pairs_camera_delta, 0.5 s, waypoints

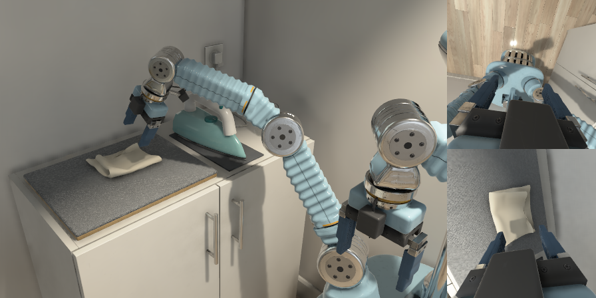R -231 -48 1146, -43 68 59, -57 -71 41, 73. L 231 174 663, 0 88 48, -66 -36 66, 94. Camera 1428, 0 -88 -48

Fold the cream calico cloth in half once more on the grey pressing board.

R: position x=-12 y=+8 z=+51 rotation rx=+8.6 ry=+1.4 rz=-3.9 grip=-67 | L: position x=+0 y=+0 z=+0
